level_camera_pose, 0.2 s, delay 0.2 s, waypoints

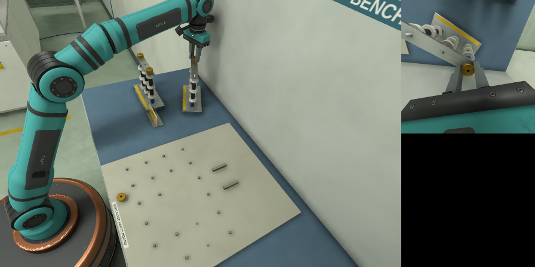R 22 503 882, -1 100 0, -74 0 68, 25. Base. Camera 701, 7 75 65, 100 -10 0
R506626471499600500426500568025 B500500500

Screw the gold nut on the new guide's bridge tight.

R506626470500600500400500499034 B500500499
